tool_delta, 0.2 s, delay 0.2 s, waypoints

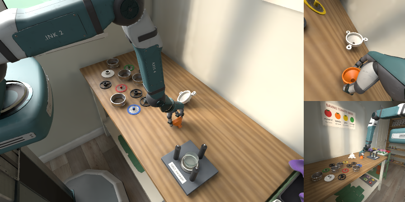R 124 688 532, 14 98 -17, 76 0 65, 36, tips 15 9 124, 15 77 125, 6 43 65. Camera 718, 0 72 69, 100 0 0

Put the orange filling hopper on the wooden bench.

R500500500500500501505t500495500i500504500m500500500
